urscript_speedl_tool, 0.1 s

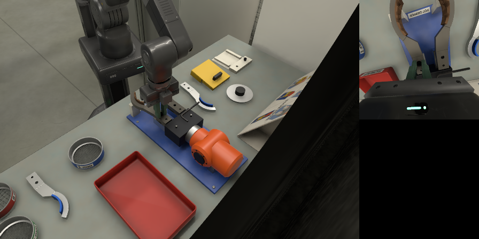R -50 625 565, 0 100 -1, 81 0 58, 12. Base. Camera 723, 1 76 65, 100 -2 0

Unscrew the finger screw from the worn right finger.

speedl(in_tool([-0.001, 0.002, 0.009, -0.06, 0.06, -1.94]), a=5)
rq_move(235)
set_base([0.000, 0.000, 0.00])
